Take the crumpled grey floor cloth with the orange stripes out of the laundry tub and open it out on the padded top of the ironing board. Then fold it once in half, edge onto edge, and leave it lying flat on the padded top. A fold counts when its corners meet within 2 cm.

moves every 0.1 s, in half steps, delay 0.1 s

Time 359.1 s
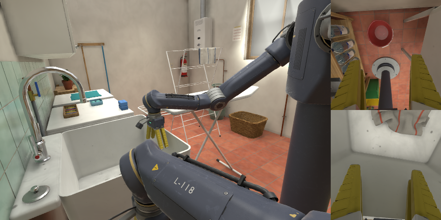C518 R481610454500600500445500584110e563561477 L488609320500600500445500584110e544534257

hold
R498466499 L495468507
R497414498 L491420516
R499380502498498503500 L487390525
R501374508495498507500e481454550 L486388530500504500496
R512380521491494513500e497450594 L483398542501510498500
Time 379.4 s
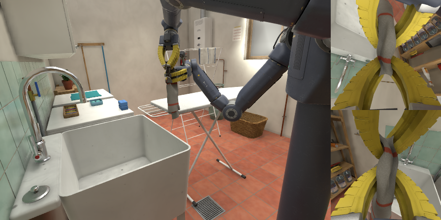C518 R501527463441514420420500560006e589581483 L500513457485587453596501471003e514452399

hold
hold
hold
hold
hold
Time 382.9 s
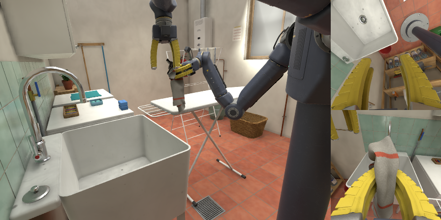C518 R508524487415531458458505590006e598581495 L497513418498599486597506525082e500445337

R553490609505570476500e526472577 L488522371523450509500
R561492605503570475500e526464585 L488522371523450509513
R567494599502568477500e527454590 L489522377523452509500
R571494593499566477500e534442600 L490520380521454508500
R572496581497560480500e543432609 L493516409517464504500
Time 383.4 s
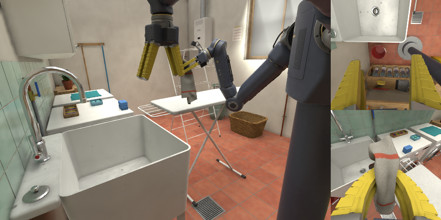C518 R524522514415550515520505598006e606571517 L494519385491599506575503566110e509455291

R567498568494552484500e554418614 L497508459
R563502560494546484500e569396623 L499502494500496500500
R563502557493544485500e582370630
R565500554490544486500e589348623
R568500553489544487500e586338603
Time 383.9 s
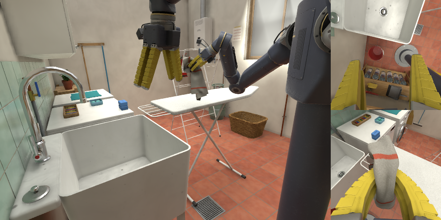C518 R542521531438561548563503578006e625542548 L494520376488599511566500575110e512458284

R565508556489544487500e580348577
R560526560488542486500e574376551
R544552563484534484500e566422528
R511580560482520487500e550488506 L500500500
R483598559481506489500e530540489
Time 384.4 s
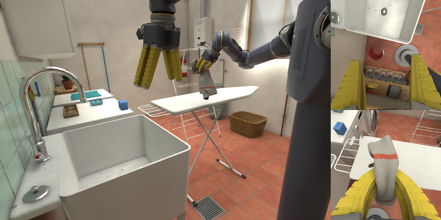C518 R557529547466573559587500550006e643517560 L494520376488599510566500575110e512458285

R465602563479500488500
R460596570477498488500
R455592574475498487500
R455590576475500487500
R454590575473500486500e452550478
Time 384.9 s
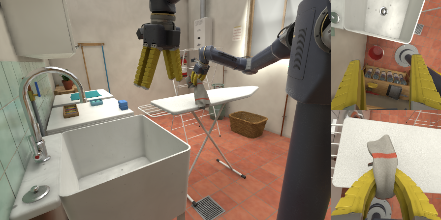C518 R547556566477588542587499549006e641530556 L494520376488599510566500575110e512458284

R455586574475498487500e441548475
R457582567477498488500
R463572559478500489500
R468558551481500489500
R476542537486498492500
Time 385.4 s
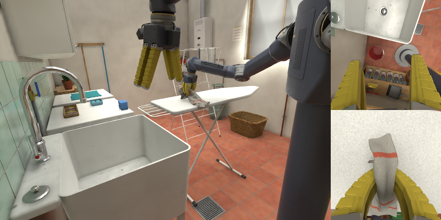C518 R537577585489597520587500548006e623537550 L494520376488599510566500575110e512458285

R486522517492498497500
hold
R497500498
hold
hold
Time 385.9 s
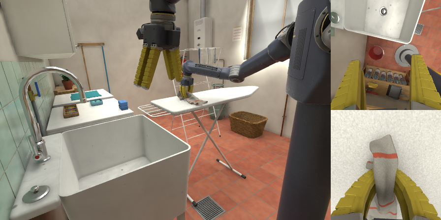C518 R534581588491598515587500549006e619538549 L494520376488599510566500575110e512458284

hold
R498500499
hold
R498500499
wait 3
R500500500500500500540
R500500500500500500540
R500500500500500500540
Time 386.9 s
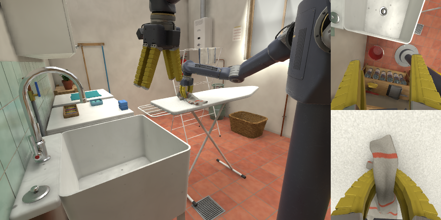C518 R534581588491598515587500549009e619538549 L494520376488599510566500575110e512458284

R500500500500500500540
R500500500500500500540
R500500500500500500532
hold
hold
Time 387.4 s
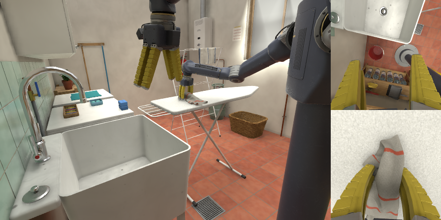C518 R534581588491598515587500549067e619538549 L494520376488599510566500575110e512458284

R500498500
R503464500501496498500
R506424499500488497504
R513410499498472496500
R522424501497454493504
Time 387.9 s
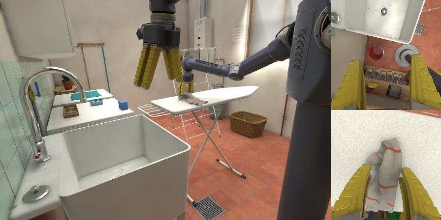C518 R535569588491599514581499558073e619532552 L494520376488599510566500575110e512458284

R527438500497442493500
R530444499497434493505e518476513
R531448498497432490500e514478512
R533448499497432490505e511472513
R532448500497430490500
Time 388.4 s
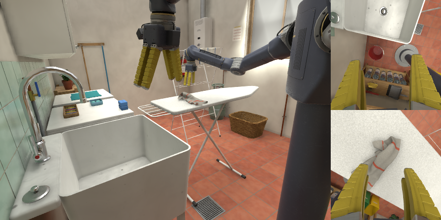C518 R543553587492599507534496594089e624524556 L494520376488599510566500575110e512458284

R532448500497430490505e517456517
R530448499497432490500e519444518
R533446499497432490505e523436519
R533448499497432490500e524434517
R532450500497434490500e524434515
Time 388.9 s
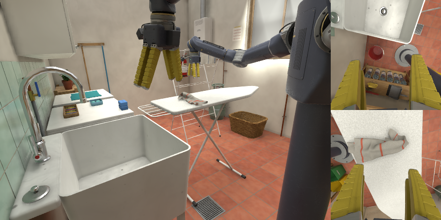C518 R552539587498600502470498595100e630510561 L494520376488599510566500575110e512458284

R520466500496456495500e516456509
R508486499498482499500
hold
hold
hold
hold
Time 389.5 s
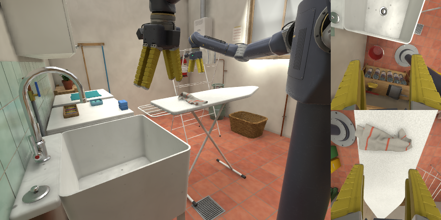C518 R555535587500600500451500587100e632504562 L494520376488599510566500575110e512458284

R490546490
R480592480
R475614477498500499500
R476610478
R476610478e487570481
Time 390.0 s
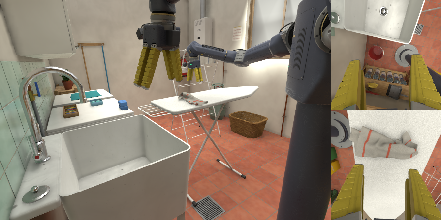C518 R550556582501600500451501587100e630516559 L494520376488599510566500575110e512458284

R476610478e487572476
R483612483
R489606487
R495582494
R504554501
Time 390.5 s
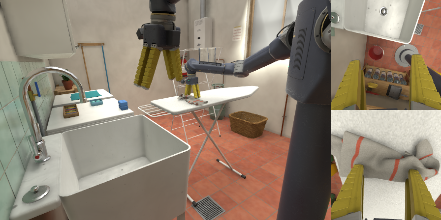C518 R546584578501600499451501587100e627532553 L494520376488599510566500575110e512458284

R540526523
R578516546
R600514559
R604512561
R603510559e577480508
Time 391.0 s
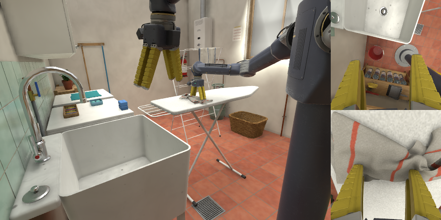C518 R563586589499600499451500587101e643529556 L494520376488599511566500575110e512458284

R603510559
R602510560
R602510560
R601508558500502497500
R601508558
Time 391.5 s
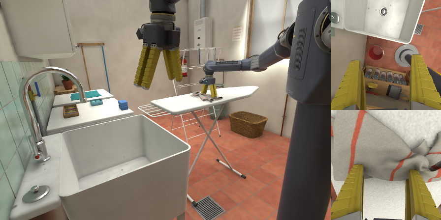C518 R589586604499600500451499587101e662521558 L494520376488599511566500575110e512458284

R601508558
R603508559
R601508558
R594506555
R562506534
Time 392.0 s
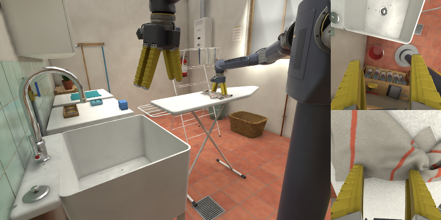C518 R614586619499600500451500587101e673511558 L494520376488599511566500575110e512458284

R525506513
R507506500
hold
hold
hold
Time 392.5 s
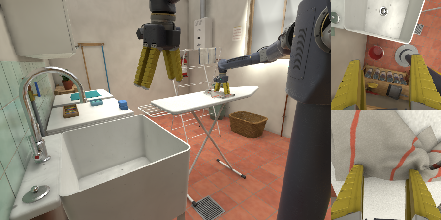C518 R616586621499600500451499587101e673510558 L494520376488599510566500575110e512458284

R503456500
R501404498
R496374499
R491376496
R488378496
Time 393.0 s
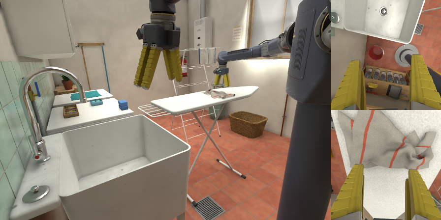C518 R616564620500600500451500587100e676498559 L494520376488599510566500575110e512458284

R488378496
R488386496
R488398496
R492424497
R496464499e480512503
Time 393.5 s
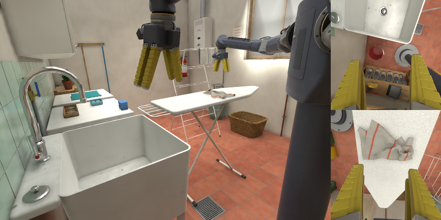C518 R613536620500600500452500588100e672497560 L494520376488599510566500575110e512458285

R498492499e490512500
hold
hold
hold
R481552482503516490479
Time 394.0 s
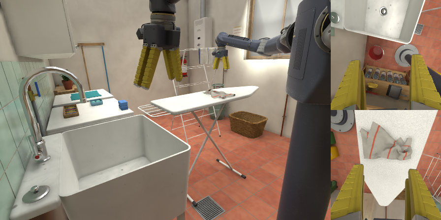C518 R613535620500600500452500588100e671498560 L494520376488599510566500575110e512458284

R462600461506534482500
R455616453505540479500
R461602458505538479500
R460598459506534482500
R461602462506532482500
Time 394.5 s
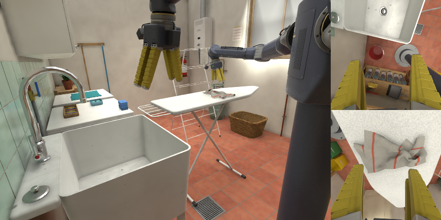C518 R602562609519598502483502599100e663510560 L494520376488599510566500575110e512458285

R472604470505526486500
R482602480504518491500
R493580490501508496500e481550489
R495554494
R477526481502494501500
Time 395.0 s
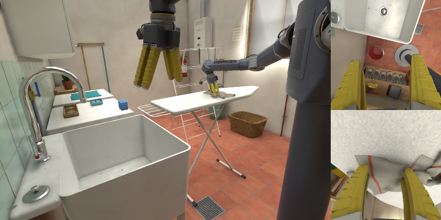C518 R598585604527596500497500600081e655523558 L494520376488599510566500575110e512458284

R451510462500488500500
R429510447497482500500
R422510440497480500500
R419510435497480500500
R416510435498480499500
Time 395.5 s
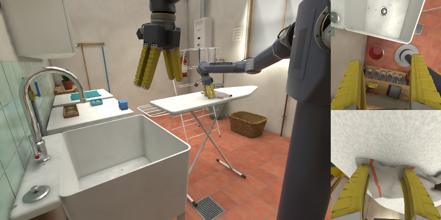C518 R581584592526597505483499599080e646527557 L494520376488599510566500575110e512458284

R414510434498478499500
R414510434497478500500e436532484
R414512434497478500500
R416512432500480500500
R416512432500480500500
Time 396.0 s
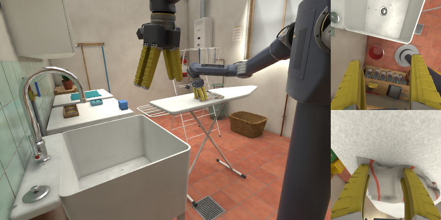C518 R559584576524597509465500594080e629533553 L494520376488599510566500575110e512458285

R416512432498480499500
R416512432498484499500
R416512432498488499500e424504475
R418512432
R423512435
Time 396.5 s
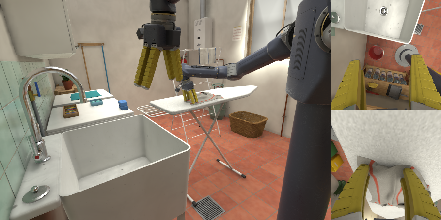C518 R538584560524596512454500589080e609534548 L494520376488599510566500575110e512458285

R450512457
hold
R499512494
hold
R499512494500498500500
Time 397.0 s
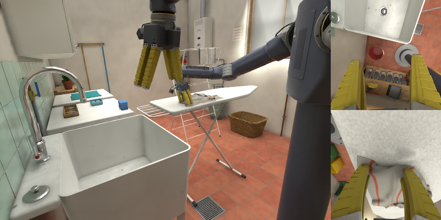C518 R531584555523596512454500589080e603533546 L494520376488599510566500575110e512458285

hold
hold
hold
hold
R503466500
R511422508499500502500e514430535
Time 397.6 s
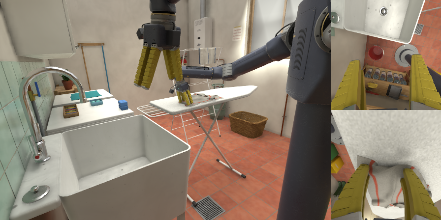C518 R531584554523597512454500589080e603532546 L494520376488599510566500575110e512458284

R530406534498500506503
R551416553494500508506
R561426566493498507500
R564430568493498510509
R566432569493498510500
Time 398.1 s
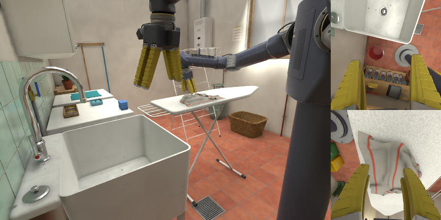C518 R542562566517598509453500588083e619516557 L494520376488599510566500575110e512458284

R567434572494498508505e573468522
R565434571494500508500e566470518
R566434569495500511503
R566432569495498511500
R566434569494498508503
